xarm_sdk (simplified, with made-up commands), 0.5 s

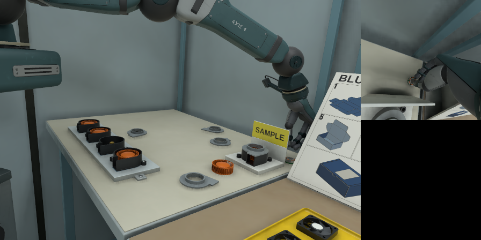R 418 -644 57, -11 21 -97, 45 -86 -24, 4, tips 15 38 124, 23 57 125, 6 57 126. Base. Camera -354 -562 286, 92 31 -24, 33 -94 5
arm.set_servo_cartesian([417.6, -643.8, 56.9, -166.1, 0.0, 27.9])
arm.set_gripper_position(32)
arm.move_thumb(14.7, 37.9, 124.3)
arm.move_index(23.5, 56.5, 125.2)
arm.move_middle(6.2, 56.5, 125.5)
base.move(0.0, 0.0, 0.0)

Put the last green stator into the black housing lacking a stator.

arm.set_servo_cartesian([415.8, -643.2, 34.2, -166.1, 0.0, 27.9])
arm.set_gripper_position(31)
arm.move_thumb(14.8, 37.7, 124.4)
arm.move_index(23.5, 56.6, 125.2)
arm.move_middle(6.7, 56.3, 125.7)
